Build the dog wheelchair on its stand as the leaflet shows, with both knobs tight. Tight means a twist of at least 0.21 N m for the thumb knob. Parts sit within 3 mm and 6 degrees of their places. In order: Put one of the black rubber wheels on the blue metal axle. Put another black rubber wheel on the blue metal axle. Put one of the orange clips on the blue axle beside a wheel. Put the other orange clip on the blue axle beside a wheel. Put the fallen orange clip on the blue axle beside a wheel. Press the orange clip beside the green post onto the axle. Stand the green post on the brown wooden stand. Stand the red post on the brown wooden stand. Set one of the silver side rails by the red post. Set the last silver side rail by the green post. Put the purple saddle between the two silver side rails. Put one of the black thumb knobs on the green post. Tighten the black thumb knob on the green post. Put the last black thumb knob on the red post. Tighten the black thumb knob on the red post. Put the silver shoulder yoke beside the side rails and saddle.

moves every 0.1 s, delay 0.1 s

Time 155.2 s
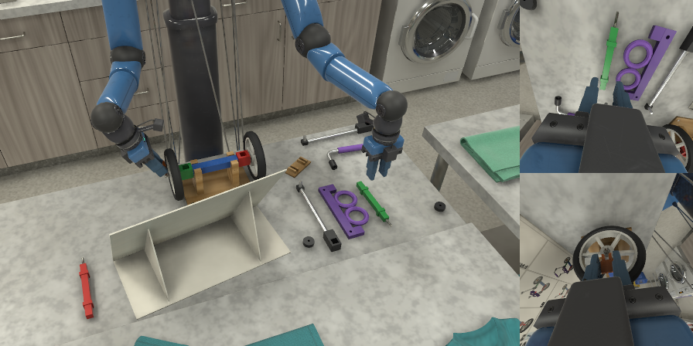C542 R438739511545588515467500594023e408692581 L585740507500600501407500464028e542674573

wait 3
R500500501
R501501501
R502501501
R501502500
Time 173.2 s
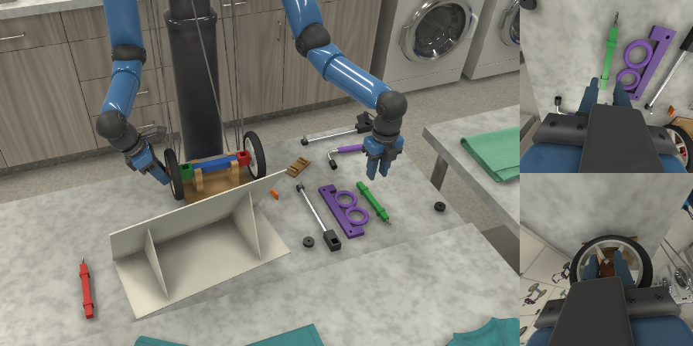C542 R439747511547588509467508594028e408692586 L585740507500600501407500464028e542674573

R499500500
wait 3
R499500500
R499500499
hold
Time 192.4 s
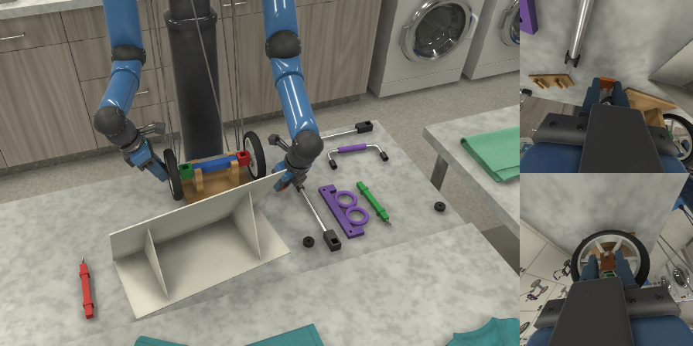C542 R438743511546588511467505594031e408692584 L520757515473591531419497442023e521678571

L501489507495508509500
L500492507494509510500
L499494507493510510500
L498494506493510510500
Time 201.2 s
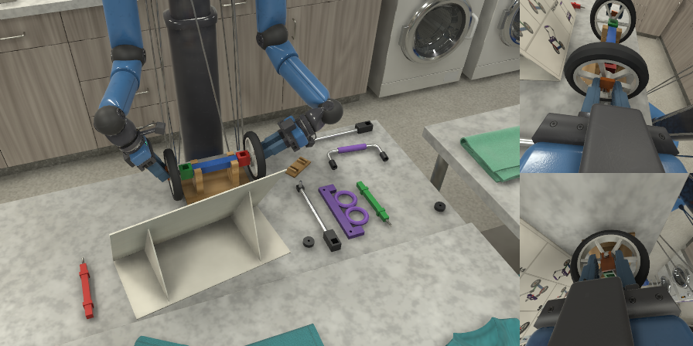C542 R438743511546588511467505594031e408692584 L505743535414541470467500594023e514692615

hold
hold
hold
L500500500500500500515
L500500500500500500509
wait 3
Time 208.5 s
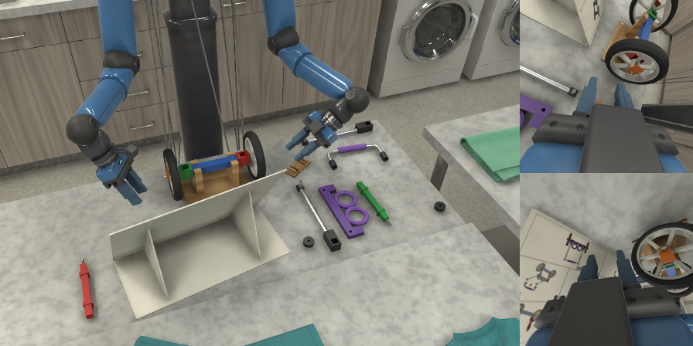C542 R426739483546588488516505599035e406690569 L529738527427565476445467577035e523690604

R489499472497517498500 L520499489513491494500
R488500473498516498505 L521499489512491494500
R488499472498516498500 L522500490511490494500
R487499472497517497500 L523500489511490493500
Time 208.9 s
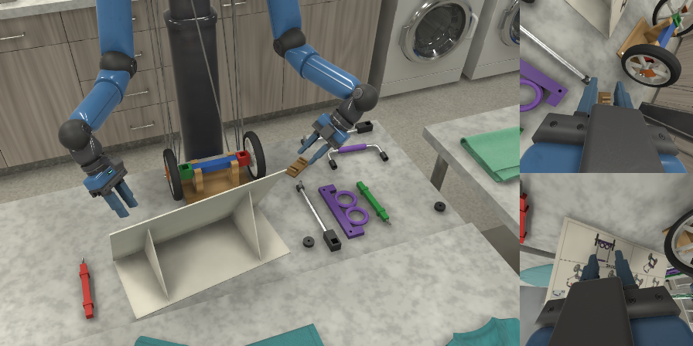C542 R421739470544586474541507591030e405689565 L537738522437575480432459561031e528688598

R486499473497517497500 L523499489511490493500
R485499473497516497500 L522499490511489493500
R485498473497516496503 L523500490510489492503
R485498474497516496500 L523501490509489492500
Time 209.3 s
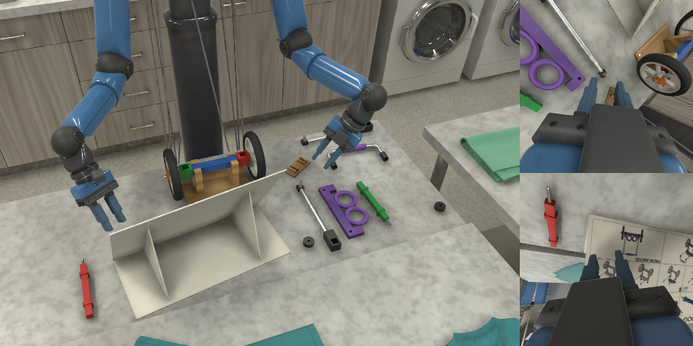C542 R415738458540583460563508578030e403687560 L548738517448584485419458541031e532685591

R484499475497516496496 L524501490509488492500
R483499476496516495500 L524500490509488492500
R483499477496516495495 L524499489508488492495
R483498478497516495505 L524500489507488492500
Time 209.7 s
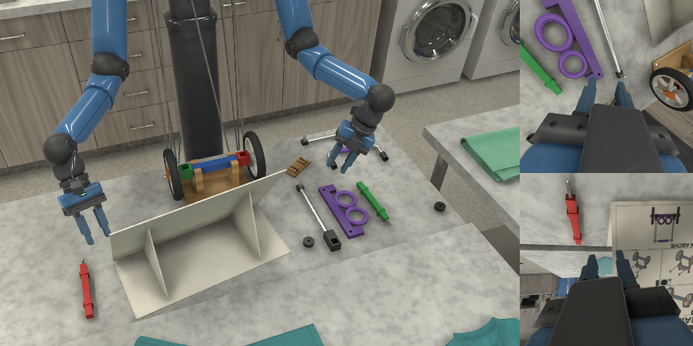C542 R408738446534578447580506559033e402685556 L558738512461591489409464520034e536682585

R483498479497515495500 L524500490507487492500
R485499482497512496500 L524500490506487491505
R488498486497509497500 L524500490506487491500
R491498491498507498500 L524501490506487491500
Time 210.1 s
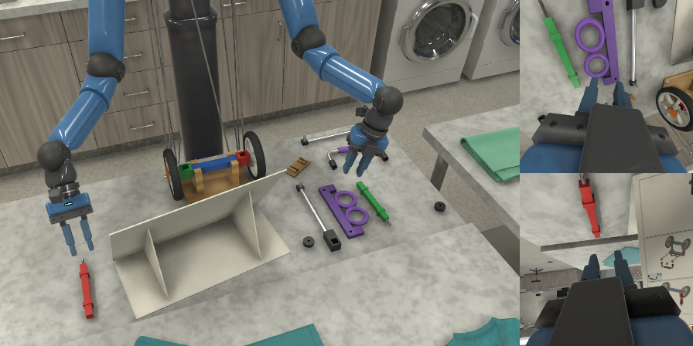C542 R401738437527573437591501540028e400683551 L569738507475596493403474498029e540677578

R495499494499505499500 L524501490505487490500
R498499497 L524501490504488491500
L523501491503489491500
L520501493502490492500
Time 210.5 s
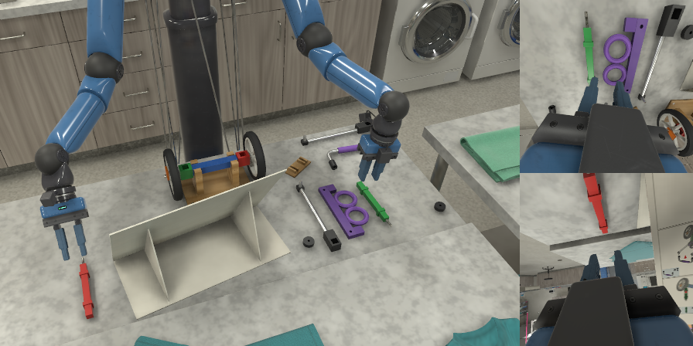C542 R398737434524571434594500533028e400682550 L580739503489599497403489478029e543672571

L515501494502492494500
L510500496502494496500
L506500497501496497500
hold
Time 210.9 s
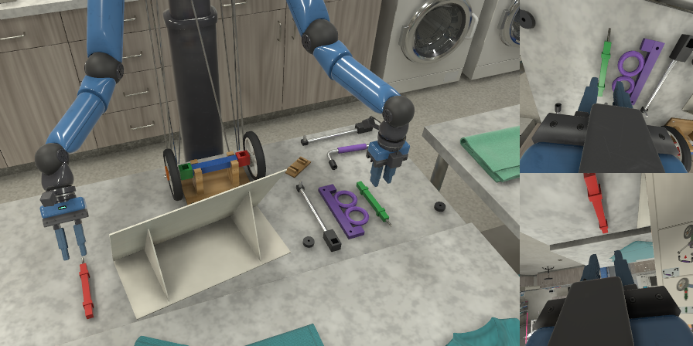C542 R398737434523571434594500533028e400682550 L587740500498600500406498465029e545667567

hold
hold
R500502500 L500502500
R500508500e500509500 L500508500e500509501
R500516500e500518501 L500516500e499519501
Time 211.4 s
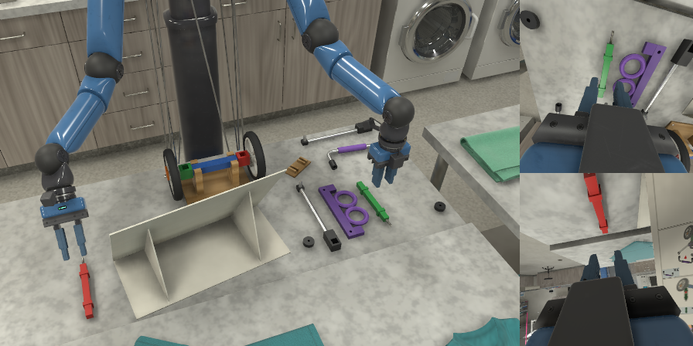C542 R398738434523571434594500533028e400682550 L588740500500600500407500464029e546667566

R500523500e500522500 L500523501e500523501
R500526500e500521499 L500526500e500520499
R500524500e500520500 L500524500e500520499
R500520500e500520500 L500521500e500520500
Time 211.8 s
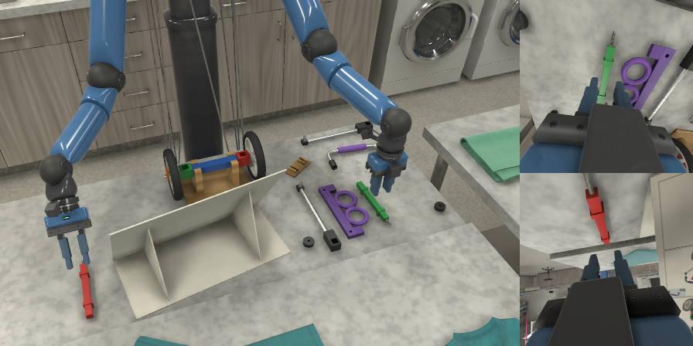C542 R398747434523571434594500533028e400691550 L588750500500600500407500464029e546675566

R500516500e500520501 L500516500e499521501
R500510501e500518502 L500509500e499519502
hold
hold
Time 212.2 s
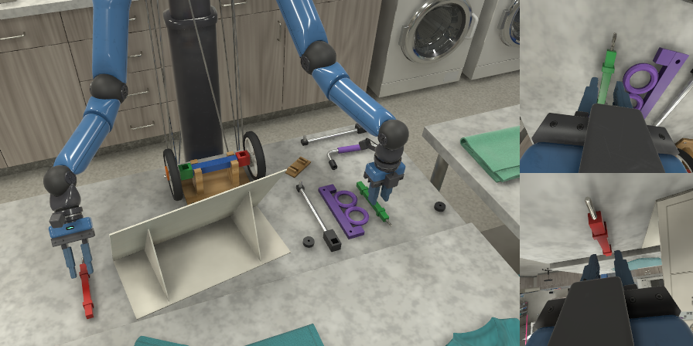C542 R398755434523571434594500533028e400700550 L588757499500600500407500464029e546684566

hold
hold
hold
R500502499 L500502500
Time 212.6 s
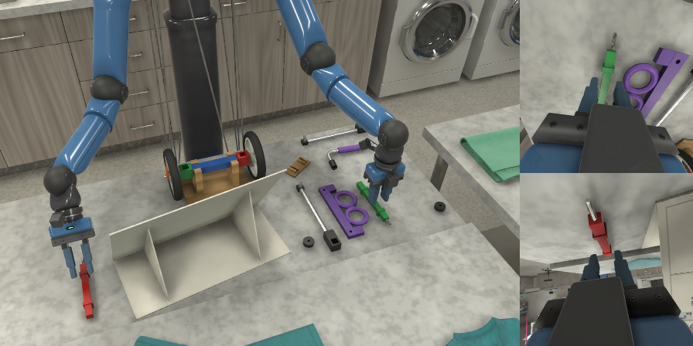C542 R398755434523571434594500533028e400700550 L588757500500600500407500464029e546685566

R500504499 L500505500
R500508499499500500500 L500509501
R499512498 L500512501
R499513498 L500512501
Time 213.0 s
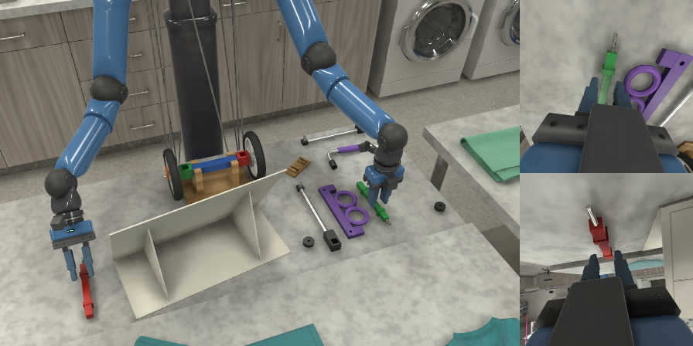C542 R398758433523571433594500533028e400700549 L588760500500600500407500464029e546684566

R500511498 L500511501
R500509499 L500509501
R500507500 L500507501
R500505501500500499500 L500505500
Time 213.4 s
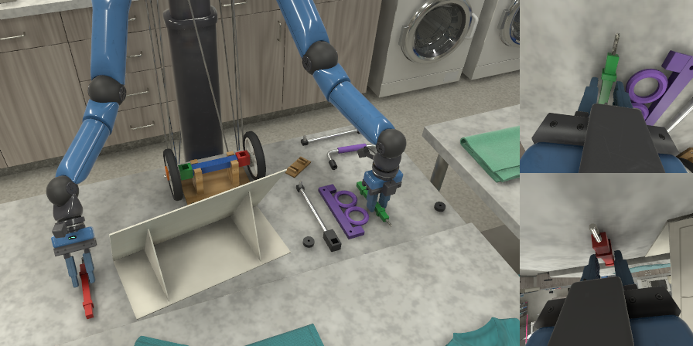C542 R398762432523570433594500533028e399698547 L588765500500600500407500464029e547683565

R500503501 L500503500
R500501500 L500501500
hold
R500500500
hold
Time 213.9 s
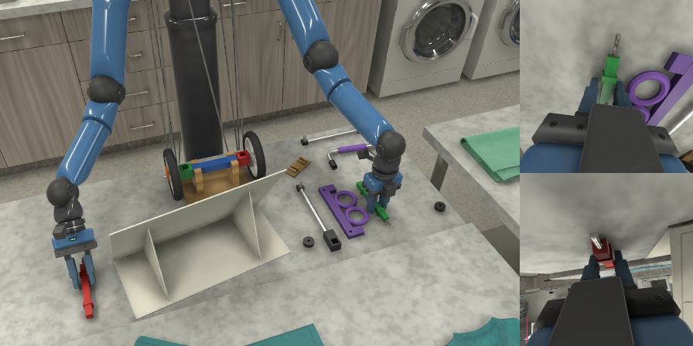C542 R398764432524570433594500533028e399698547 L588766500500600500407500464029e547682564

R500500500500500500479 L500500500500500500478
hold
hold
hold
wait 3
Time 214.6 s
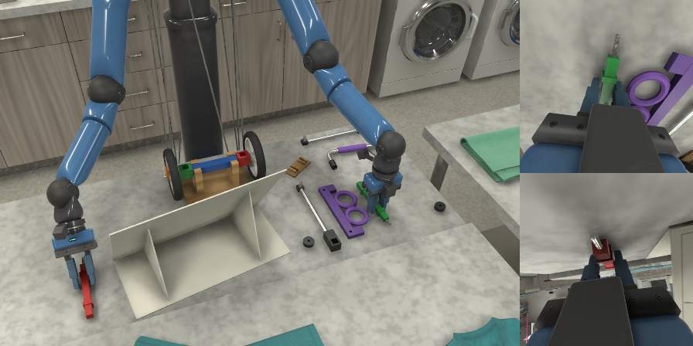C542 R398764432524570433594500533028e399698546 L588766500500600500407500464018e547682564

hold
hold
hold
hold
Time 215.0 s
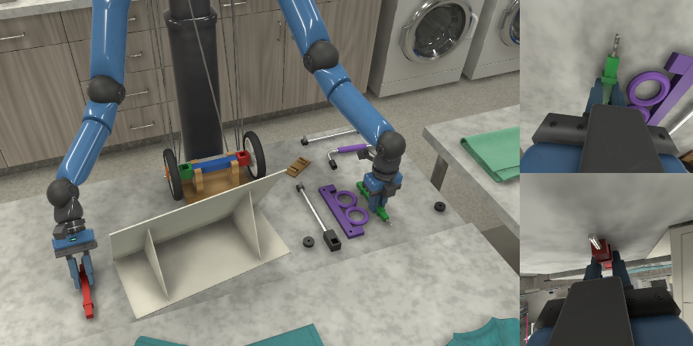C542 R398764432524570433594500533021e399698546 L588766500500600500407500464015e547682564

hold
R499500500500500500506
hold
R500499498
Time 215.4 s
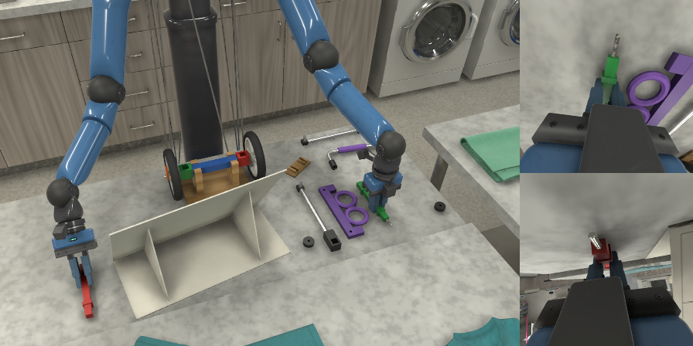C542 R398764432524570433594499534015e399698546 L588766500500600500407500464015e547682564

R500499498
hold
hold
hold
R500500500500500500484
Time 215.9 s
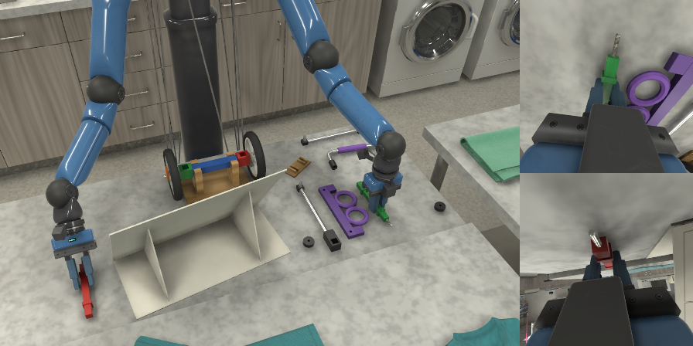C542 R398763432524570433594499533024e399698546 L588766500500600500407500464015e547682564

hold
hold
hold
hold
hold
